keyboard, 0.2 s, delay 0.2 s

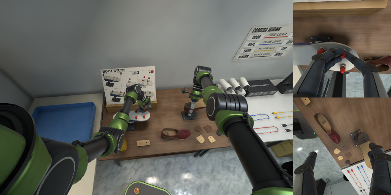R 291 752 503, 0 100 0, 28 0 96, 126, tips 0 -75 146, 12 74 147, -12 74 147. L -25 878 543, -6 100 0, 100 6 1, 5, tips 0 16 145, 12 -5 146, -12 -7 146. Base. Camera 1841, 0 80 60, 100 0 0

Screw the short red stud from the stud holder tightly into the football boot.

L> w2 e24 x5
